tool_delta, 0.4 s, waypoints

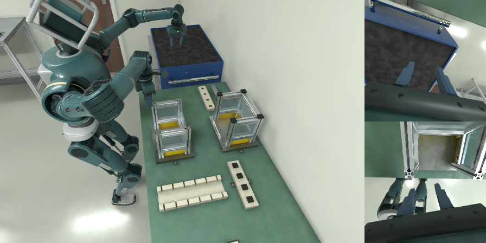R -155 603 698, -1 100 0, 43 0 -90, 43. L -38 592 1247, -6 96 26, -97 1 -26, 50. Base. Camera 857, 0 73 69, 100 0 0

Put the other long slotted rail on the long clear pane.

R500499500500500500500 L499500500500500500500 B504479496
